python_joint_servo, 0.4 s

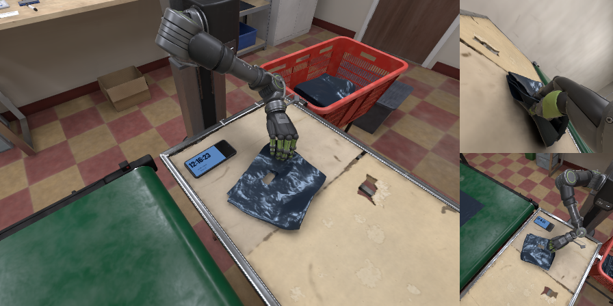R joints 115 30 46 108 -140 -78 119, 575 -119 40, 35 -25 -90, 81 -39 43, 3, tips 15 40 113, 26 60 112, 2 59 115, -11 57 112, -28 53 98. Torso joints 655. Camera 791 -499 547, -50 38 -78, 61 79 -1
arm.servo_j([2.011, 0.517, 0.800, 1.878, -2.444, -1.360, 2.071])
arm.gripper.move(0.003)
arm.move_thumb(0.015, 0.040, 0.113)
arm.move_index(0.026, 0.060, 0.112)
arm.move_middle(0.002, 0.059, 0.115)
arm.move_ring(-0.011, 0.057, 0.112)
arm.move_little(-0.028, 0.053, 0.098)
torso.move(0.655)

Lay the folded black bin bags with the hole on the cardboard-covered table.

arm.servo_j([1.985, 0.497, 0.805, 1.865, -2.457, -1.354, 2.085])
arm.gripper.move(0.000)
arm.move_thumb(0.023, 0.081, 0.090)
arm.move_index(0.021, 0.037, 0.102)
arm.move_middle(0.005, 0.045, 0.109)
arm.move_ring(-0.011, 0.050, 0.109)
arm.move_little(-0.028, 0.054, 0.098)
torso.move(0.656)
